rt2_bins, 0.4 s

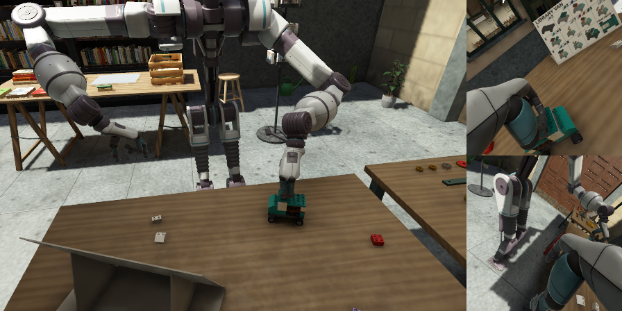R 276 -412 145, 1 0 -100, -2 100 0, 59, tips 21 4 153, 21 112 154, 9 55 92. L 627 112 103, 0 0 -100, -90 43 0, 0, tips 24 -52 133, 27 -67 136, 9 -54 92. Base. Camera 1313 -267 723, -83 23 -52, 27 96 -1

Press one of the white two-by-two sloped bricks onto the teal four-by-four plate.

0 128 128 128 128 128 128 128 128 128 128 128 128 128 128 128 128 127 127 148 128 127 128 254 130 118 122 130 136 122 128 129 124 128 128 128
